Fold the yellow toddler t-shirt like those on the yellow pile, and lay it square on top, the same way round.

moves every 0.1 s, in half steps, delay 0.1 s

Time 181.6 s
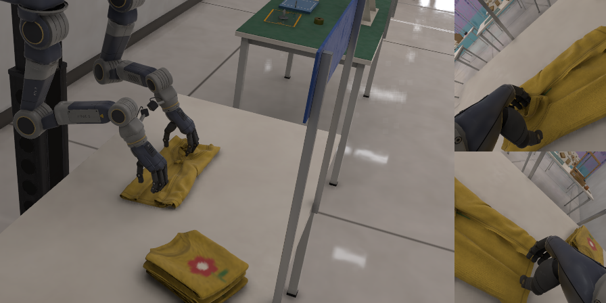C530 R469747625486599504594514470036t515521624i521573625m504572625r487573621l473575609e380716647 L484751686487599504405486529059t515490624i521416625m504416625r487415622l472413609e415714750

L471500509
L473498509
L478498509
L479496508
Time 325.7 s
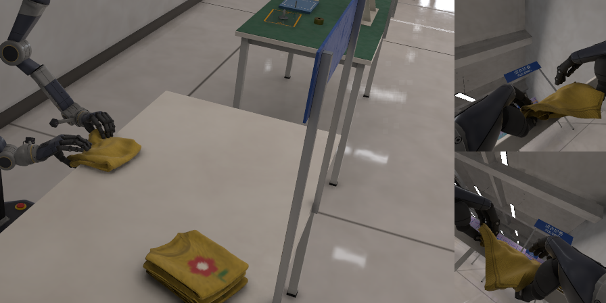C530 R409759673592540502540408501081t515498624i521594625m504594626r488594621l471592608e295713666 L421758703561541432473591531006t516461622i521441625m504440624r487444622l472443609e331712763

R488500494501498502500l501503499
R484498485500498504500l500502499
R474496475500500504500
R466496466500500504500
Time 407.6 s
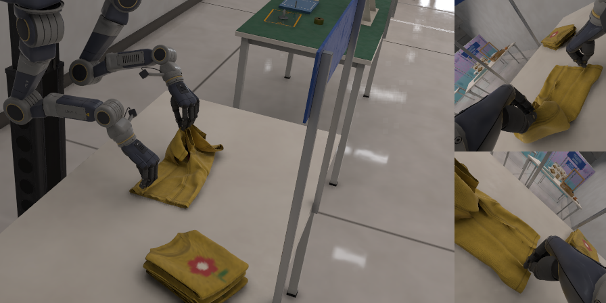C530 R466750630500600499596500471000t513557619i520548624m503550625r488550622l472553609e368712661 L488729685508599489435514574000t518455622i518444626m504450625r488453622l472451610e401711732

Le507506523
R496498502t504509495i500491496m501495497r500502500l500502500 L497496504
R494496501t503492501i501504500m500506499r499509500l498509501 L497490508499498498500
R493492499t503476504i501519501m500519502r499520500l499517501 L495484512
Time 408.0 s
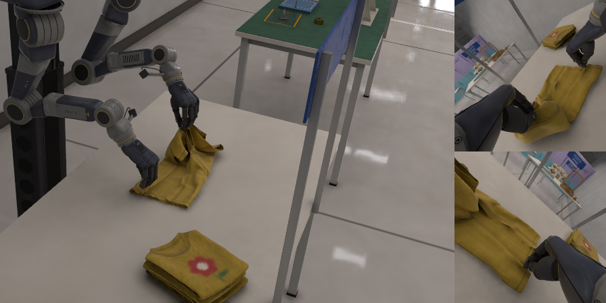C530 R465749630500600499596500471000t513557619i520548624m503550625r488551622l472554609e368712661 L488728686509599489434514574000t518455622i518444626m504450625r488453622l472451610e402711735

R490490498t501463506i501525502m500522501r500522500l500519500 L492480515499498498500
R488488499t501464507i501522502m499519502l501512499 L489476519496496497500
R488486499t503467507i501519504m501512501l501508499 L488474521496496497500e480492501
R486484498i499508500m501505500l501505499 L484476521496498497500e480492510
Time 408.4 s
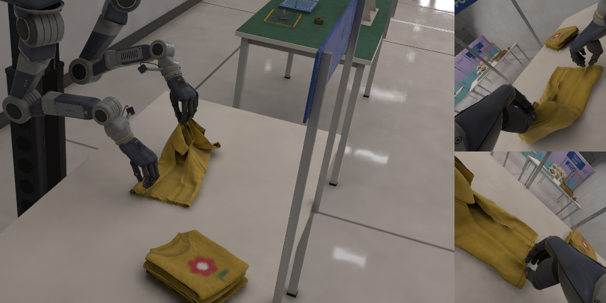C530 R464747630500600499596500471029t514526624i522569625m503571625r487574622l472573610e367711662 L487724689511599487433516572000t518455622i518444626m504450625r488453622l472451610e398710734

R485484496i499505500 L482478522496496497500e475490512
R485484496 L478480524498496496500e471488514
R486482498 L476482523498498496500e468486516
R487484500 L475486521e469484518
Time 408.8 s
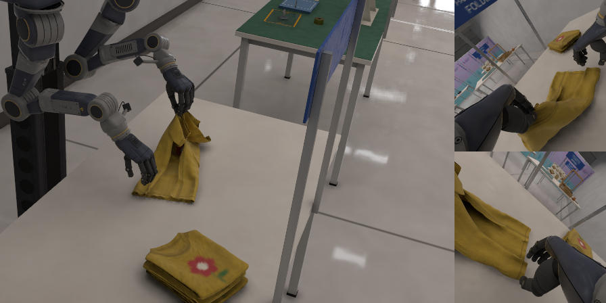C530 R461744629500600499596500471040t515519624i521574625m504575625r488575622l473577609e366711664 L483719694513598486432520570000t518455622i518444626m504450625r488453622l472451610e392707737

R486484498 L474488519e470482517
R488486497 L474490519
R490488498 L476492519e467478509
R491490500 L478496515e471480514
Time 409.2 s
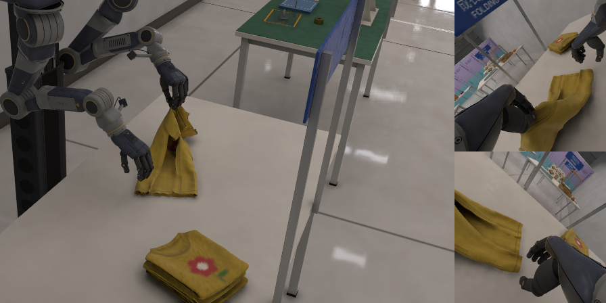C530 R458741628500600499596500471040t515519624i521574625m504575625r488575622l473577609e364710665 L477717698514598485432520570000t518455622i518444626m504450625r488453622l472451610e385702740

R491490500 L481498511e477484516
R493494499 L486498509
hold
hold
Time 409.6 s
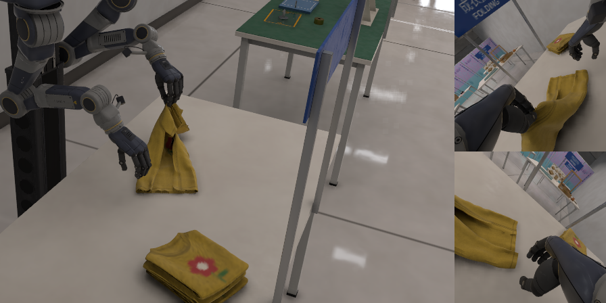C530 R457739628500600499596500471040t515519624i521574625m504575625r488575622l473577609e364710665 L474716701514598485432520570000t518455622i518444626m504450625r488453622l472451610e382700742

hold
hold
hold
R501498502
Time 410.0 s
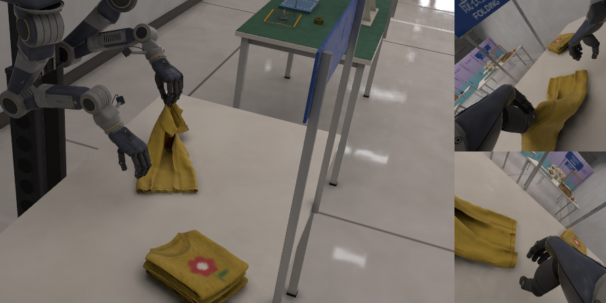C530 R457739628500600499596500471040t515519624i521574625m504575625r488575622l473577609e364710665 L474716701514598485432520570000t518455622i518444626m504450625r488453622l472451610e382700742

hold
hold
hold
R507504505501496497500t500501500r500499500l500499500
R513510509500492496500t500505500i500498500m500498500
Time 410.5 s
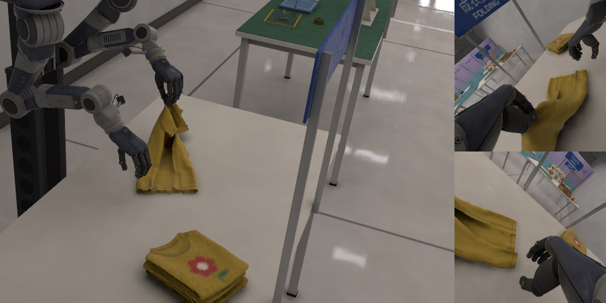C530 R457739628500600499596500471040t515519624i521574625m504575625r488575622l473577609e364710665 L474716701514598485432520570000t518455622i518444626m504450625r488453622l472451610e382700742

R518514514500490496500t500501500i500501500m500499500
R522514514499488494500t500504500i500498500m500498500
R526516516499486494500t500498500i500500501m500500499
R526520516499484494500i500499500m500500499
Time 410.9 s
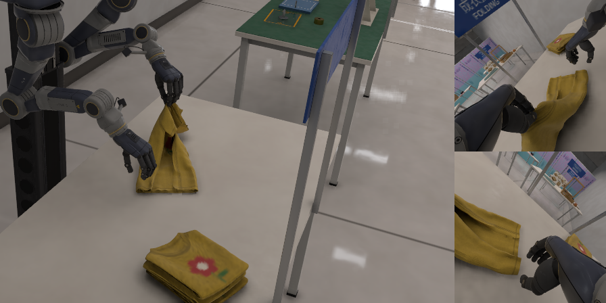C530 R462742631504600499598496479036t515522624i521573625m504573625r488574622l473576609e365711663 L474716701514598485432520570000t518455622i518444626m504450625r488453622l472451610e382700742

R523522515498482492500m500501500
R520522513497482490500m500500501
R514522511499480489500
R511522508500482491500
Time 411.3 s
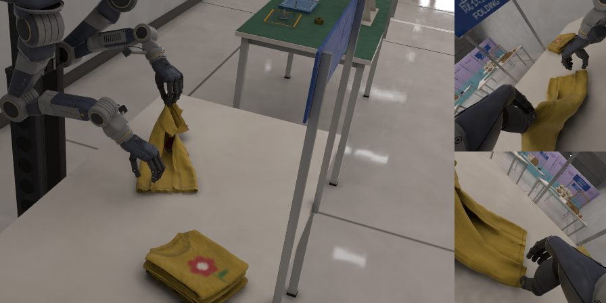C530 R467747634510599499599490493038t515520624i521573625m504574625r488574622l473576609e365711662 L474716700514598485432520570000t518455622i518444626m504450625r488453622l472451610e382700742

R504520505499488494500
R498520501500494496500
R498518501
R498516501
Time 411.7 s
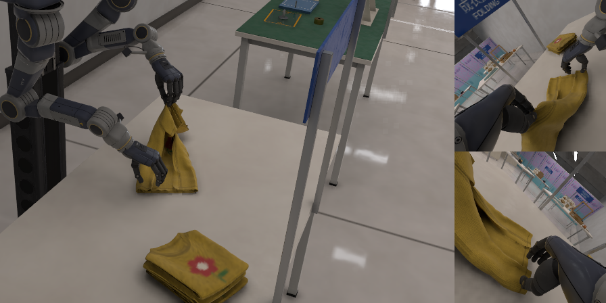C530 R468752635515599500599485501038t515520624i521573625m504573626r488574622l473576609e364711661 L474716700514598485432520570000t518455622i518444626m504450625r488453622l472451610e382700742

R498514501499500498500
R498514501
R498510501
R498508501
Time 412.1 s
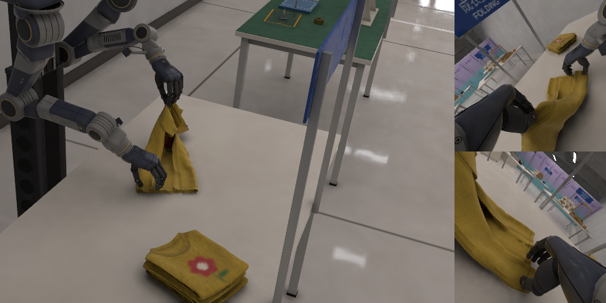C530 R468755635515599500599485501038t515520624i521573625m504573626r488574622l473576609e364711662 L474716701514598485432520570000t518455622i518444626m504450625r488453622l472451610e382700742

hold
R500504500
R500504500
Rt500499501
Rt500503500i500496500m500495499r500495500l500495500
R496504500501500497500t500504500l500494500
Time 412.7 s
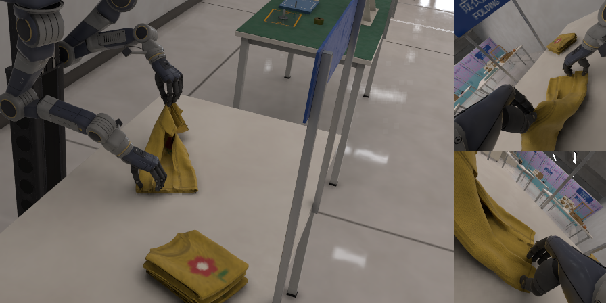C530 R468755635515599499599485501037t515521624i521573625m504573626r488574622l473576609e364711662 L474716701514598485432520570000t518455622i518444626m504450625r488453622l472451610e382700742

R491504500500500496500t500505500i500496500m500495500r500495500
R491504500499500494500i500496500m500497500r500497500l500497500
R491504500t500503500r500498500
R494504501501500497500t500506499i500496499r500495500l500495500
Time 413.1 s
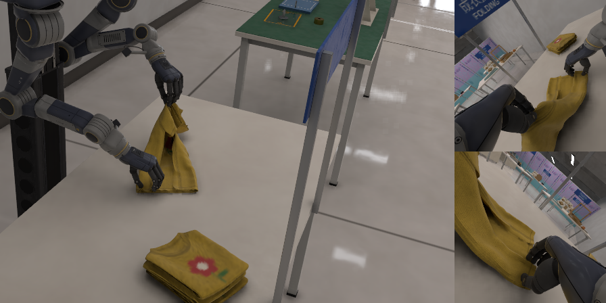C530 R467755635519598499598481501026t515526624i521567625m504567625r488568622l472570609e362709663 L474716701514598485432520570000t518455622i518444626m504450625r488453622l472451610e382700742

Rt501516496i500491498m500495499r500494500l500494500
Rt502521493i500488497m500493498
Rt502515495i500492498r500496500l500496500
Rt500503500i500497500m500497500r500496500l500496500
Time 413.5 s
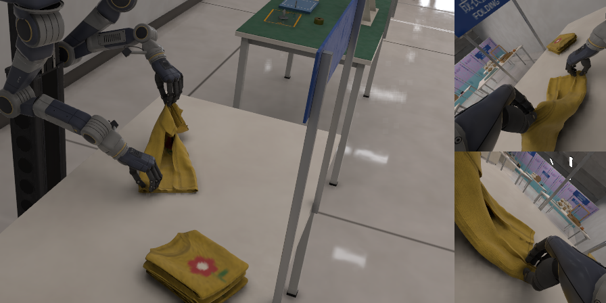C530 R467756635519598500598481501002t516543620i521558623m504562624r488562622l472564609e361709663 L474716700514598485432520570000t518455622i518444626m504450625r488453622l472451610e382700742

Rt500496502i500500501
Rt499494503i500500501m500500501r500497500l500497500
Rt499494502m500499500r500497500l500497500
Rt499495502
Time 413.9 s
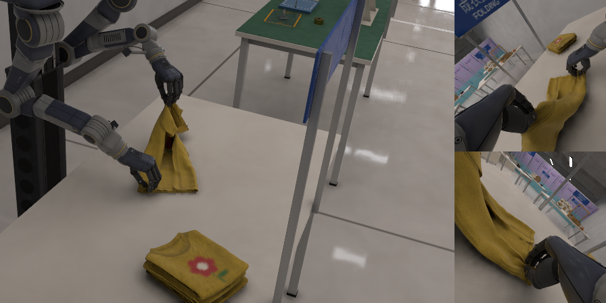C530 R467756635519598500598481501005t516540622i521559624m504560624r488558622l472560609e361709663 L474716701514598485432520570000t518455622i518444626m504450625r488453622l472451610e382700742

Rt500496501i500501500m500499500r500498500
Rt500497501m500500501
Rt501506498i500496499m500498500l500499500
Rt502517494i499490497m500495499
Rt503524490i499486495m500493497
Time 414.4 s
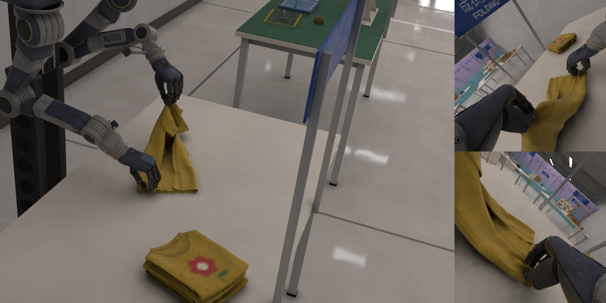C530 R467756635519598500598481501001t516541621i521556624m504558624r488556622l472558609e361709663 L474716701514598485432520570000t518455622i518444626m504450625r488453622l472451610e382700742

Ri499488495m500493497r500499500l500499500
Rt502518491i500486495r500498500l500498500
R498502501t503518491m501494498r500497500
Ri500485494l501498500
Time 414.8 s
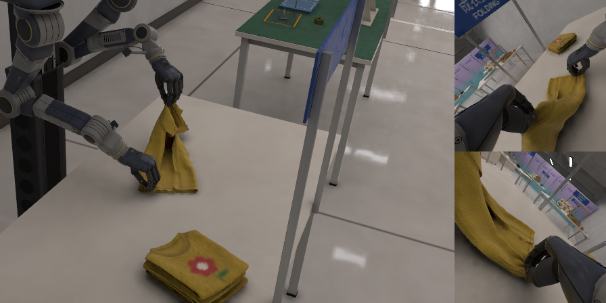C530 R467756635519598500598481501000t516547620i522557625m504555624r488554622l472556609e361709664 L474716701514598485432520570000t518455622i518444626m504450625r488453622l472451610e382700742

R500502500t502517492i498485494r500498500l501498500
Ri498484494m500493498
Rt502517492r500499500
Ri499483493m500493497r500498500l500499500
Rt502518491i498482493m500493497l500498500
Rt502519491m500493497r500498500
R498496501
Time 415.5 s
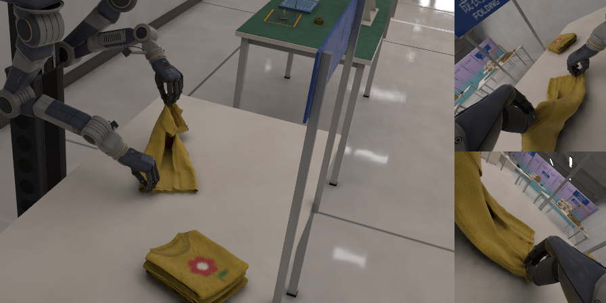C530 R467756635519598500598481501000t516547621i520557626m504553625r488550622l473552609e361709663 L474716701514598485432520570000t518455622i518444626m504450624r488453622l472451610e382700742

R498490501500502500500r500499500l500499500
R498482501500506500500t503520490i499481492m501492496r500498500l500498500
R496476502500506500500
R495474503500506500500
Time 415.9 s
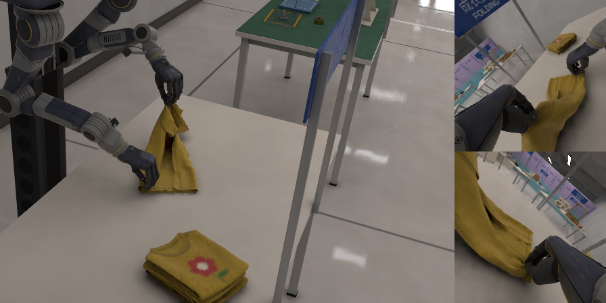C530 R466753635519598499598481498000t515549620i516554625m504553625r488549622l472551609e361709665 L474716700514598485432520570000t518455622i518444626m504450624r488453622l472451610e382700742

R492474502499508498500
R488474499499508498500
R485474496501508497500
R482476495501506497500
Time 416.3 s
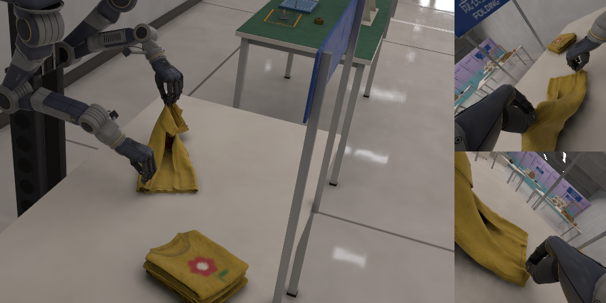C530 R464747635520598498598480492000t515550620i516555625m504550623r488548622l473550609e358706667 L474716701514598485432520570000t518455622i518444626m504450624r488453622l472451610e382700742

R482480495500506500500r500503500l500502500
R485484496500506500500l500503500e494490519
R488488497
R493492499500502500500
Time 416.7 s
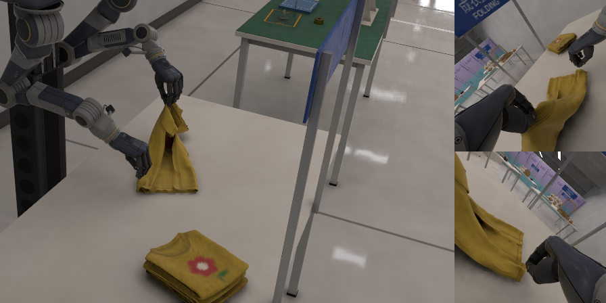C530 R461743634521598497597479488000t515550620i516555625m504550623r488551622l473553609e356704671 L474716701514598485432520570000t518455622i518444626m504450624r488453622l472451610e382700742

hold
hold
hold
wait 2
R508502498501498506500
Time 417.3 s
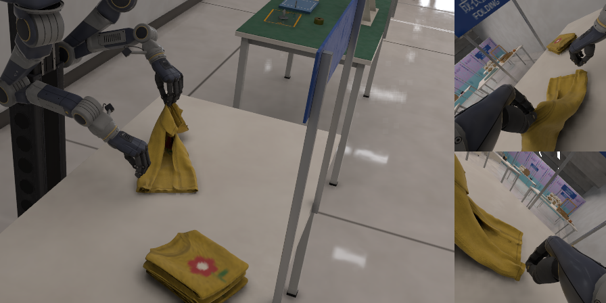C530 R460743634521598497597479488000t515550620i516555625m504550623r488551622l473553609e356704671 L474716701514598485432520570000t518455622i518444626m504450624r488453622l472451610e382700742

R519504498501496515500t503509495i504489495m500501499r499505500l499505501
R522504496500496518500t501487503i504506500m500512502r500511500l498515502
R521502497502496517500t500470504i503521501m500525503r500523501l499524501
R518504500502498517500t499465504i501523500m500521502r500524500l501522500
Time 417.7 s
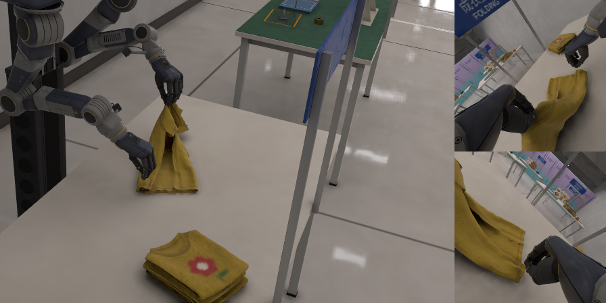C530 R464744633509600499599491491005t516540622i521560625m504561625r487562622l471567611e365710664 L474716700514598485432520570000t518455622i518444626m504450624r488453622l472451610e382700742

R515506499500498518500i500519500m500515500
R514506497501496520500m500509499l501507499
R513506498502496519500i500503500m500506500
R509508500502496517500
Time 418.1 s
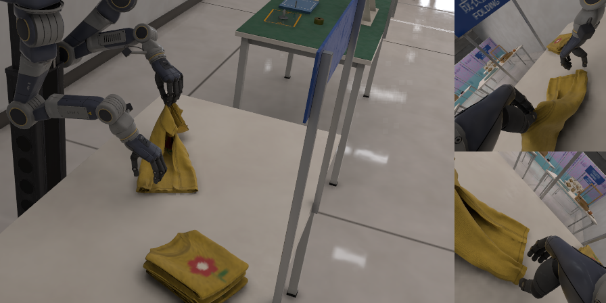C530 R467746632494600500600506493049t515515624i521579625m504578625r487579622l472581610e374715655 L474716701514598485432520570000t518455622i518444626m504450624r488453622l472451610e382700742

R507508501501496515500
R504510500502498513500
R501512502501500511500
R501516502499500507500
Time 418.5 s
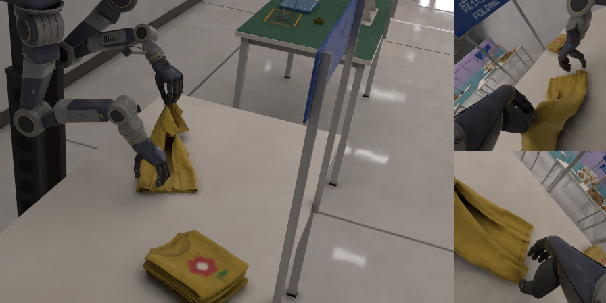C530 R468748632484599501598516494050t515514624i521579625m504579625r487579622l472582610e379716649 L474716700514598485432520570000t518455622i518444626m504450624r488453622l472451610e382700742

R500518500501500506500
R500518500501500506500
R501518502501500506500
R501516502501500506500
